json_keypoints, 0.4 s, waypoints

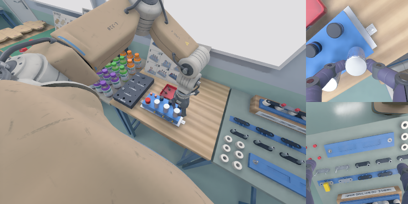R 452 -434 275, 0 0 -100, 0 100 0, 126, tips 0 -74 146, 0 74 147. L 368 161 71, 0 0 -100, -38 -93 0, 25, tips 0 20 145, 0 -22 146. Base. Head 44 55. Camera 69 49 580, 41 40 -82, 70 -72 0
{"right": {"points": [452.2, -433.7, 394.5, 451.9, -506.6, 274.4, 451.9, -360.5, 274.6], "thumb": [0.0, -74.4, 146.1], "index": [0.0, 73.6, 146.7]}, "left": {"points": [368.3, 161.2, 191.0, 359.9, 140.4, 71.0, 377.0, 182.5, 71.1], "thumb": [0.0, 20.0, 145.2], "index": [0.0, -22.0, 145.8]}, "base": [0.0, 0.0, 0.000], "head": [0.769, 0.961]}

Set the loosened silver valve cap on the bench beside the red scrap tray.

{"right": {"points": [452.2, -433.1, 394.4, 452.0, -506.1, 274.4, 452.0, -360.0, 274.4]}, "left": {"points": [368.7, 161.0, 193.0, 374.0, 147.2, 73.0, 362.9, 175.7, 73.1], "thumb": [0.0, -13.9, 124.9], "index": [0.0, 27.6, 112.9]}, "base": [0.6, 0.0, 0.000]}
